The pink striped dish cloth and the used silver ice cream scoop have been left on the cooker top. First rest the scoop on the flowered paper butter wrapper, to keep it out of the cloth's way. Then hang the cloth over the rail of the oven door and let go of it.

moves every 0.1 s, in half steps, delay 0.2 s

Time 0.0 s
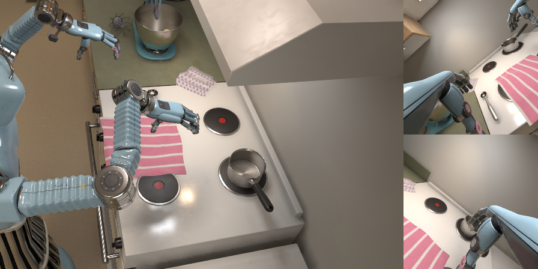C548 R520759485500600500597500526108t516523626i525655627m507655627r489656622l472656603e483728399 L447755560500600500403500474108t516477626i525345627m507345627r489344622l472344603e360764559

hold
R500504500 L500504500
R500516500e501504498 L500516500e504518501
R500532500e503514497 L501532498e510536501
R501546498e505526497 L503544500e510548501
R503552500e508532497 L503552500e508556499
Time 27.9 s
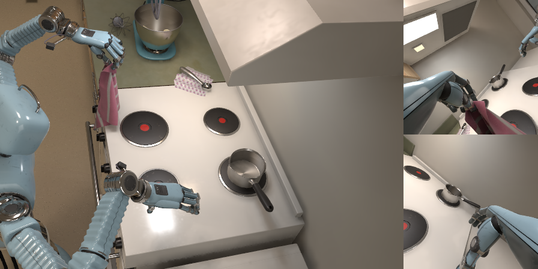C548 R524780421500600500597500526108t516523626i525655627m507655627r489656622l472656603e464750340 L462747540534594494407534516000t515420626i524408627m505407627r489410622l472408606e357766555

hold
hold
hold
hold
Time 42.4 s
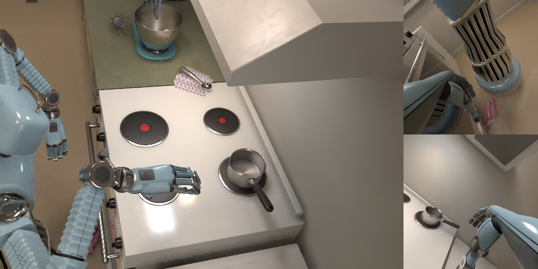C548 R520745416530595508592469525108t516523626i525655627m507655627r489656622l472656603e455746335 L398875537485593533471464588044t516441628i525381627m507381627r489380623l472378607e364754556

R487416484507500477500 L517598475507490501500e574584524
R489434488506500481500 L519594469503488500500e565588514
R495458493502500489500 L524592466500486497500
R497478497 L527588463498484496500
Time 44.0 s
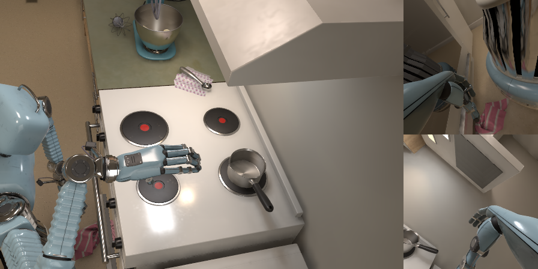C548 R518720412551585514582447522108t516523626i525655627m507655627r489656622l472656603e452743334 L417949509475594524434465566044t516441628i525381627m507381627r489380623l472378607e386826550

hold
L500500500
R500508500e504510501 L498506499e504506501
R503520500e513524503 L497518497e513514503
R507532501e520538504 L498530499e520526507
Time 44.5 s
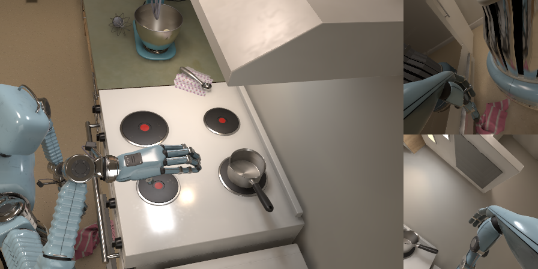C548 R518720412551585514582447522108t516523626i525655627m507655627r489656622l472656603e452744334 L417950509476594524434466566044t516441628i525381627m507381627r489380623l472378607e386827549

R506540502499500502500e523548507 L500538500499500502500e523536507
R502550501e521554503 L497548500e520544504
R500554500e517556499 L497554500e517550499
R501548498e516552500 L497548500e517546502
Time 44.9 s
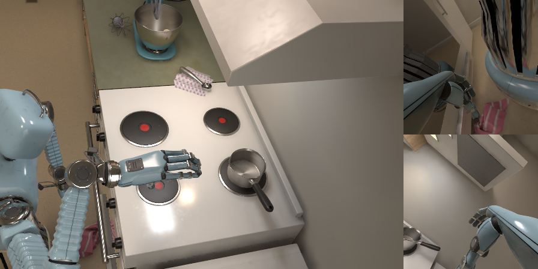C548 R519726412551585513582448522108t516523626i525655627m507655627r489656622l472656603e455751335 L417956509475594524434465566044t516441628i525381627m507381627r489380623l472378607e389832550

R500542500e517548504 L500540500e518540507
R502544501e519550503 L500542500e516542506
R500540500e520548504 L499542502e516540506
R500540500e519546506 L500540500e516540506
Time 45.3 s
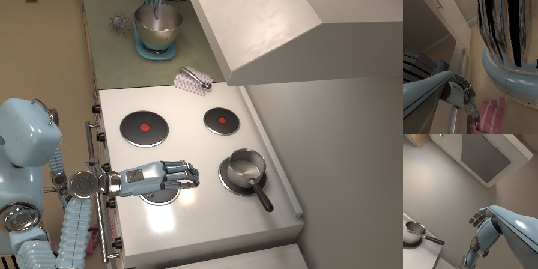C548 R519738412550585513582448522108t516523626i525655627m507655627r489656622l472656603e459762335 L416966508475594524434465567044t516441628i525381627m507381627r489380623l472378607e393842550

R500540500e519546506 L500540500e515542505
R500538500e519546506 L498538499e513540506
R500540500e519546506 L500540500e512542505
R498540499e519546506 L500542500e512542505
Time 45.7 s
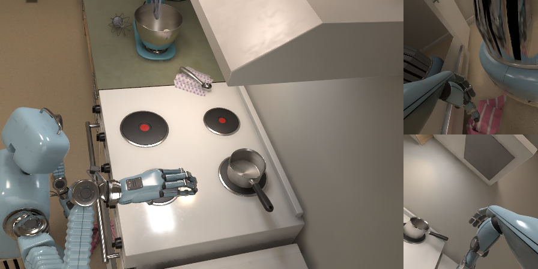C548 R520747412551585513582448522108t516523626i525655627m507655627r489656622l472656603e463773336 L416976509475594524434465566044t516441628i525381627m507381627r489380623l472378607e396851552

R498540499e519546506 L500542500e512542505
R497538500e523546507 L500540500e510542506
R497540500e525548508 L502540501e510542506
R496538499e526548509 L504540501e510542506
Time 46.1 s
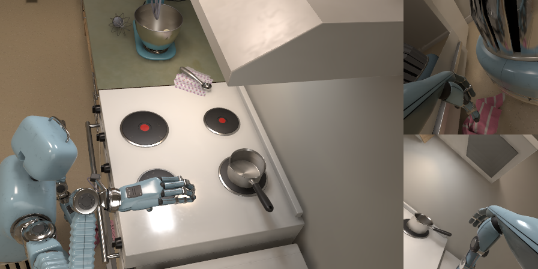C548 R520756412551585513582448522108t516523626i525655627m507655627r489656622l472656603e467783337 L416985508475594524434465567044t516441628i525381627m507381627r489380623l472378607e399860553

R494530498e532546515 L504534501e511538509
R494520498500500500500e537538519 L503524500e508528512
R496510499e525522514 L504512501501500498500e503514508
R496500499500500500500e509506505 Le502504501
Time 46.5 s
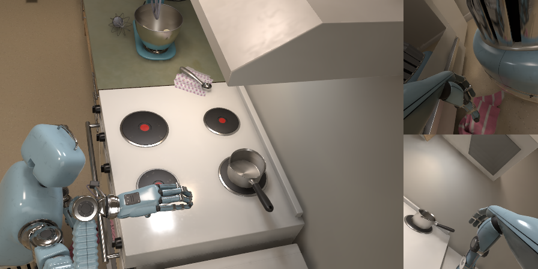C548 R519764412551585513582448522108t516523626i525655627m507655627r489656622l472656603e472793339 L417993509475594524434465567044t516441628i525381627m507381627r489380623l472378607e401869554

hold
hold
L498500499
hold
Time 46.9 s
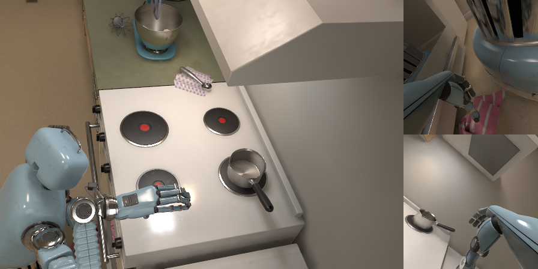C548 R518764412551585514582447523108t516523626i525655627m507655627r489656622l472656603e475795341 L417994509476594525434465566044t516441628i525381627m507381627r489380623l472378607e402871555

R502508501e504508501 L497506500
R506524502e515524505 L494522498e497522500
R509542502e520540507 L494538498499500502500e499538502
R507552501499500502500e520548504 L496548499e502548501
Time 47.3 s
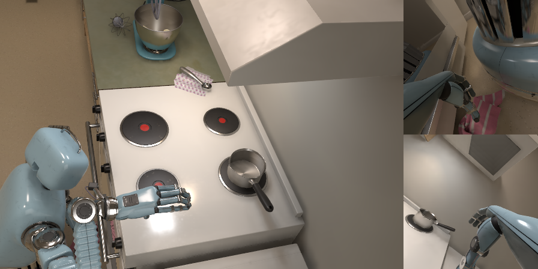C548 R518766412551585514582447523108t516523626i525655627m507655627r489656622l472656603e477798341 L417996509476594525434465566044t516441628i525381627m507381627r489380623l472378607e401873555

R500552500e517550502 L499552502e501550498
R496544499e517544504 L502546501e500546500
R494536498e522540508 L502536501e502540504
R494522498501500498500e533534520 L504526501e504530511
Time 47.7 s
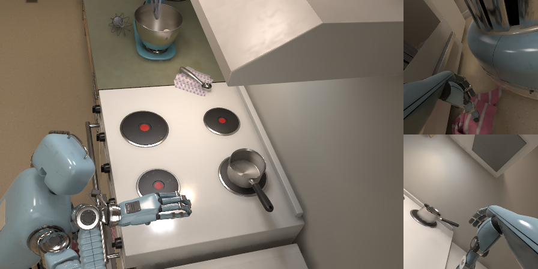C548 R520777412550585513582448523108t516523626i525655627m507655627r489656622l472656603e480808342 L416999509475594524434465567044t516441628i525381627m507381627r489380623l472378607e402884555

R491506498 L507512501501498498500
L504500501
hold
hold
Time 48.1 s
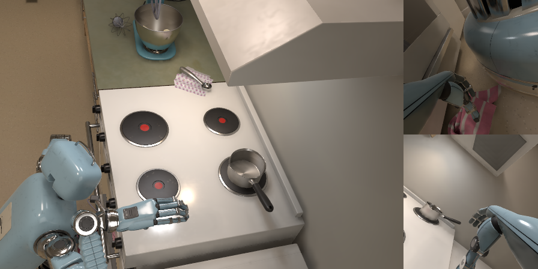C548 R519781412551585514582447522108t516523626i525655627m507655627r489656622l472656603e485812345 L417999509475594524434465566044t516441628i525381627m507381627r489380623l472378607e402888557

L498502499
L498502499500502500500t500502500i500498500m500498500r500498500l500498500
L500506500498508499500
L500510503498514499500
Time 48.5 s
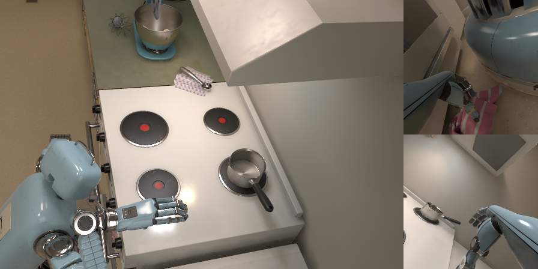C548 R518781412551585514582447522108t516523626i525655627m507655627r489656622l472656603e485812344 L417999509475594524433465566044t516441628i525381627m507381627r489380623l472378607e402888557

L499512502498518499500
L500514503498522499500
L497516503497524500500
L499516504497524500500
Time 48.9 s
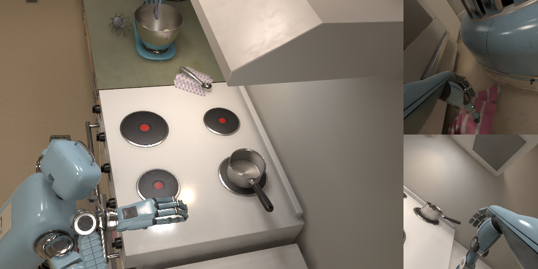C548 R518781412551585514582447522108t516523626i525655627m507655627r489656622l472656603e485812344 L417999509479594526441467574047t516443628i525379627m507379627r489378623l472376607e402889556

L500516503498524499500
L500516503498522499500
L500516503497522500500
L500514506499524502500
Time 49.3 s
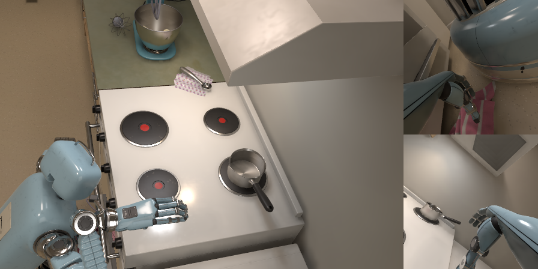C548 R518781412551585514582447522108t516523626i525655627m507655627r489656622l472656603e485812344 L418999510484595528454468583048t516443628i525379627m507379627r489378623l472376607e408891555

L500514503500524500500
L499516504498524499500
L500516503497524500500
L500514506499522502500
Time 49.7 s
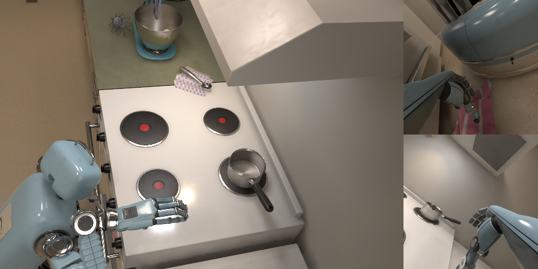C548 R518781412551585514582447522108t516523626i525655627m507655627r489656622l472656603e485812344 L418999511489595529469469590048t516443628i525379627m507379627r489378623l472376607e418893553

L499514504500522500500
L500516503498524499500
L500516506497524500500
L500516506497524500500
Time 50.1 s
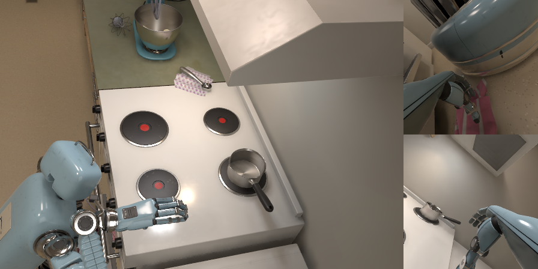C548 R518781412551585514582447522108t516523626i525655627m507655627r489656622l472656603e485812344 L418999512496596529487471595048t516443628i525379627m507379627r489378623l472376607e428897547

L500516503498524499500
L500518503500522500500
L499524504500518500500e504522471
L499534504500514500500e489532467
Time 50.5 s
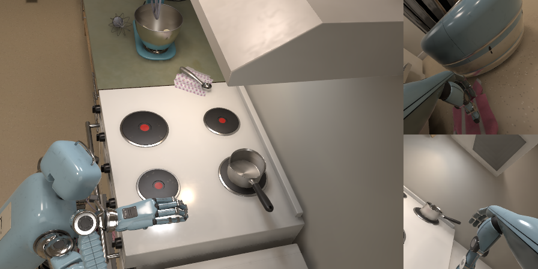C548 R518781412551585514582447522108t516523626i525655627m507655627r489656622l472656603e485812344 L418999513501596527504473596048t516443628i525379627m507379627r489378623l472376607e434901542

L499536502500508500500e480536462
L500536500500504500500e477536459
L498532499e473534458
L498528499e473530461
